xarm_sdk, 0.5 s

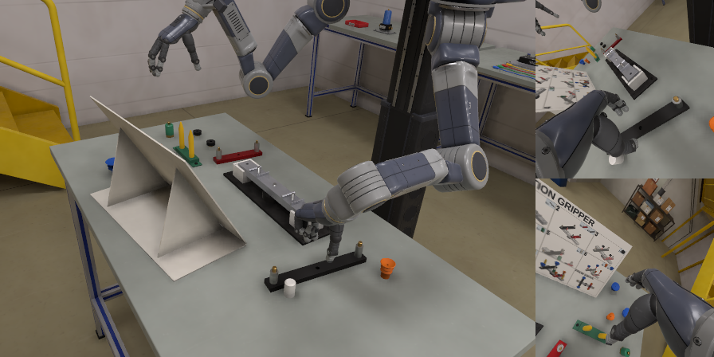R 510 -300 296, 0 0 -100, 100 0 0, 96, tips 15 -12 123, 21 106 124, 4 106 125, -13 107 122, -28 104 102. L 459 276 76, 0 0 -100, 13 99 0, 55, tips 15 -12 124, 24 -82 125, 6 -82 125, -10 -40 66, -21 -39 59. Base. Camera 962 791 635, -50 -71 -50, -83 55 5
right.set_servo_cartesian([509.7, -300.5, 295.5, -179.9, -0.1, 90.0])
right.set_gripper_position(850)
right.move_thumb(14.9, -12.0, 123.1)
right.move_index(21.1, 105.6, 124.2)
right.move_middle(3.9, 106.2, 125.3)
right.move_ring(-12.6, 106.7, 121.6)
right.move_little(-28.2, 104.3, 102.2)
left.set_servo_cartesian([459.3, 275.8, 75.6, -179.7, -0.1, 172.3])
left.set_gripper_position(485)
left.move_thumb(15.2, -12.0, 124.4)
left.move_index(23.6, -81.8, 125.5)
left.move_middle(5.9, -81.7, 125.1)
left.move_ring(-9.8, -40.3, 66.1)
left.move_little(-20.9, -39.4, 59.1)
base.move(0.0, 0.0, 0.0)

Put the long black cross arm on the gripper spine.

right.set_servo_cartesian([509.8, -300.4, 295.4, -180.0, -0.1, 90.0])
left.set_servo_cartesian([461.9, 276.6, 45.4, -179.8, 0.0, 172.3])
left.set_gripper_position(486)
left.move_thumb(15.3, -11.9, 124.4)
left.move_index(23.8, -82.2, 125.2)
left.move_middle(5.9, -81.8, 125.1)
left.move_ring(-10.0, -40.2, 66.5)
left.move_little(-20.6, -39.4, 59.2)
